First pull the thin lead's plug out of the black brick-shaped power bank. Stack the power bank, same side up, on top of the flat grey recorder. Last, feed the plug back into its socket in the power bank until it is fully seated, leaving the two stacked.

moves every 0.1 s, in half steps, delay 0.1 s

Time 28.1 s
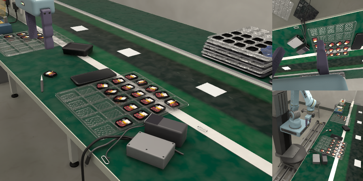C527 R445552409499600500438500579072e372464403

hold
R510506502500506500500
R525514507500514500500
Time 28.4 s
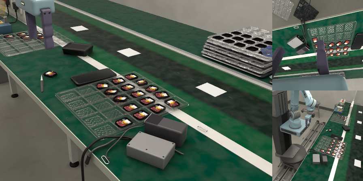C527 R446552409500600500440500580072e373464403

R549528513500526500500
R570540520500538500500
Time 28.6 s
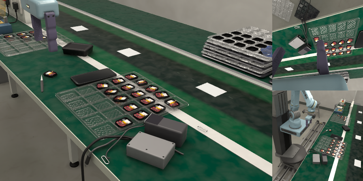C527 R450555410499600500447500585072e379465405

R586550522500546500500
R596554524501550498500
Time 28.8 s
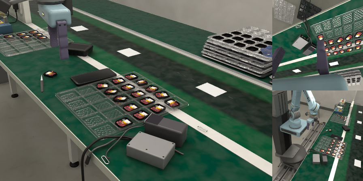C527 R460560413499600500462500593072e390468408

R600556526501554498500
R599556528500554500500
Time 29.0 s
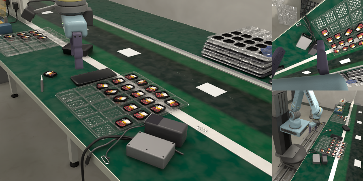C527 R470566416499600500482500598072e401472412

R602558527500556500500
R602558527501554498500
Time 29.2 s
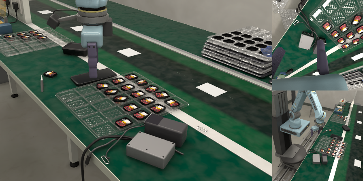C527 R481573419499600500502500600072e413478416

R597562527501556498500
R590566524501556498500
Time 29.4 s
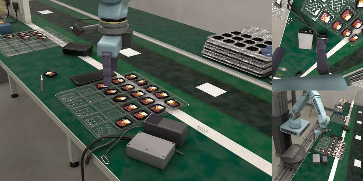C527 R490577421499600500518500598072e418482418

R574572519499546497500
R553574514501528498500
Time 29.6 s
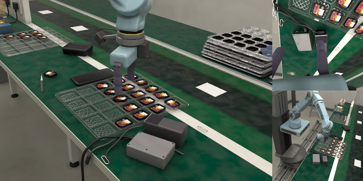C527 R500587424500600500540500591072e431494424

R534572508501514498500
R520566504
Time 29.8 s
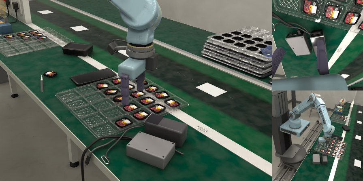C527 R504595425500600500546500589072e436500426

R510552502
R504538500500500500500
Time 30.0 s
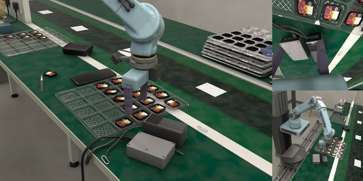C527 R506601425500600500546500589072e439503427

R500520500
hold
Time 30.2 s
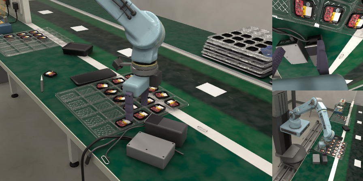C527 R506604425500600500546500589072e440505427

hold
hold
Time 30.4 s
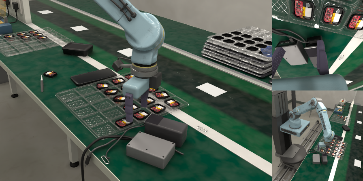C527 R506604425500600500546500589072e440505427

R501502498500500500460
R507510494498500495460
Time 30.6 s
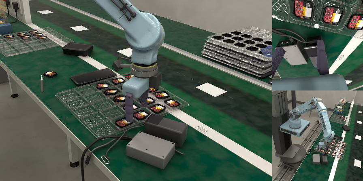C527 R506604425500600500546500589069e440505427

R513520490493500491460
R512524492495502491470
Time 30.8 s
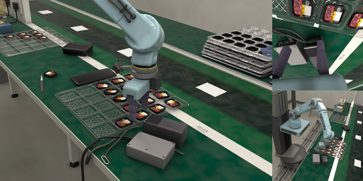C527 R507606424503600498546500589044e440506428

R509522493496502494500
R505520493
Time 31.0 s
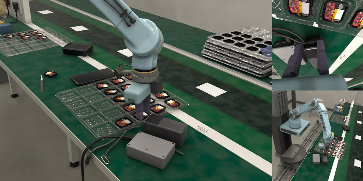C527 R508609423506600497547500588027e441507428

R503520497
R503514499
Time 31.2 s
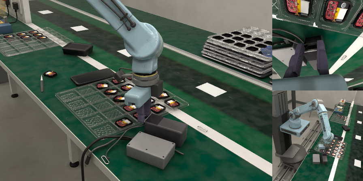C527 R508611423506600496547501588027e442508428

R503510499
hold
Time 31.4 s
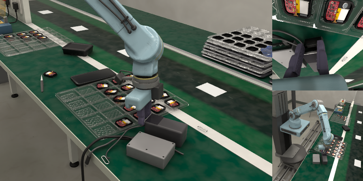C527 R509612423506600496547501588027e443509428

hold
hold
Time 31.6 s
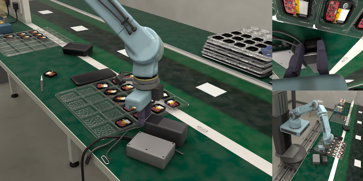C527 R509612423506600496547501588027e443509428

hold
R498500499500500500489
hold
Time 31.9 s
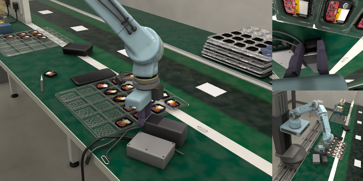C527 R509612423506600496547501588027e443509428

hold
hold
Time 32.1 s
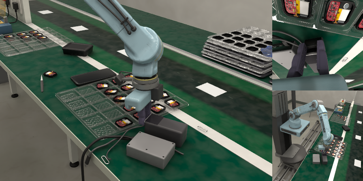C527 R509612423506600496547501588023e443509428

hold
hold
R502500501501500503490
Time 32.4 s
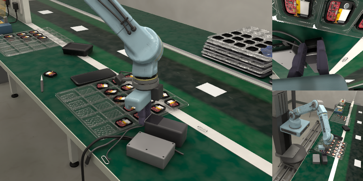C527 R509612423506600496547501588022e443509428

R502500501507500509500
R500500500510498517500
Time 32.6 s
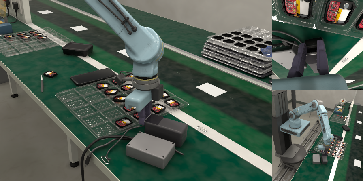C527 R509612423503600498547501588022e444510427

R500500500512498523500
R500500500514500523500
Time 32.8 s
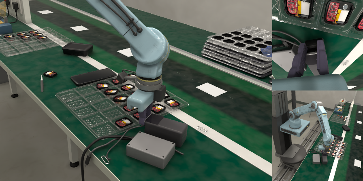C527 R508612423494600502546501589022e446512424

R500500500514500523500
R497500501512500523500
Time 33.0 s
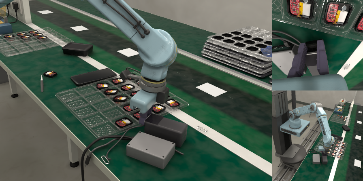C527 R508612423486599506547501588022e448515422

R497502501511500520500
R497502501509500515500
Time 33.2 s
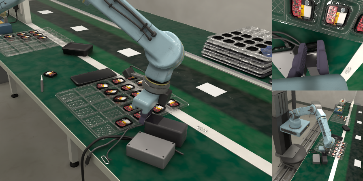C527 R508611423479597510547501588022e450518419

R495504502507500509500
R495504502502500505500
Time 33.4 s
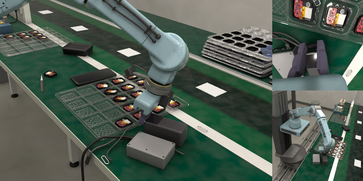C527 R508611423475596513547500588022e451519418

R492504503
R491504505
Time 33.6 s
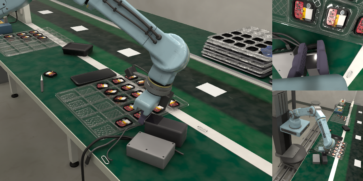C527 R508611423475596513547501588022e451519418

hold
hold
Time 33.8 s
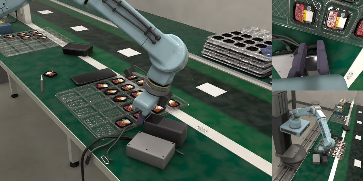C527 R507612424474596513547501588022e451519418

hold
R501504498494508489500
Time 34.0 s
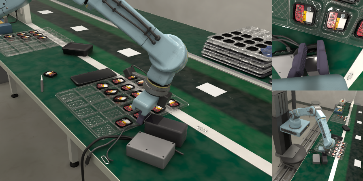C527 R507612424474596513547501588022e451519418

R501510498487518479500
R497510497484520476500
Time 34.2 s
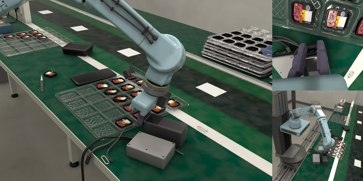C527 R507613424482598510552501585022e449516421

R497512492484518476500
R492516483487516479500
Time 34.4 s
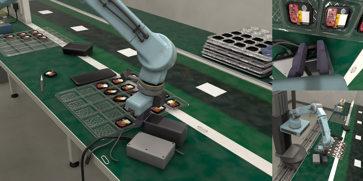C527 R506614423492600505558501581022e446513424

R491520481489514484500
R493520486493508491500
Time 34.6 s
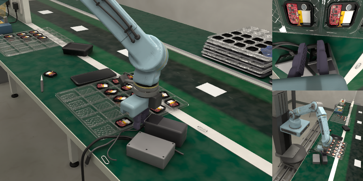C527 R505617421498600502563500578022e445512426

R498516495
hold
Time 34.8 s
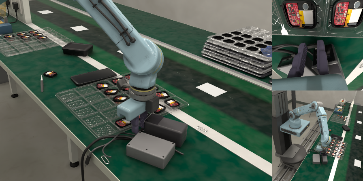C527 R505618420500600500563500577022e445512427

R500502500
hold
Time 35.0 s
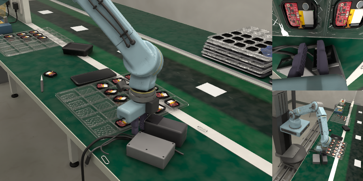C527 R505619420500600500563500577022e445512427

hold
R500500500500500500514
